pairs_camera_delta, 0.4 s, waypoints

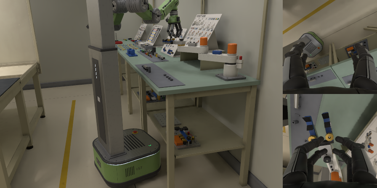R 252 -432 1858, 9 97 23, 82 -21 54, 29, tips 19 -23 147, 18 22 147, -18 14 144, -18 -15 144. L -382 -462 2172, 5 95 30, 27 -30 91, 126, tips 18 74 147, 18 -74 147, -18 -74 147, -18 74 147. Base. Camera 1196, -4 -95 -30

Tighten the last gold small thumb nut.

R: position x=+7 y=-5 z=+13 rotation rx=-2.3 ry=-51.1 rz=-16.3 grip=+3 thumb thumb_x=+0 thumb_y=-2 thumb_z=+0 index index_x=+0 index_y=+2 index_z=+0 middle middle_x=+0 middle_y=+8 middle_z=+2 ring ring_x=+0 ring_y=-8 ring_z=+2 | L: position x=+0 y=+0 z=+0 rotation rx=+0.1 ry=+0.0 rz=+0.1 | base forward=+0 left=+0 turn_left=+0.0
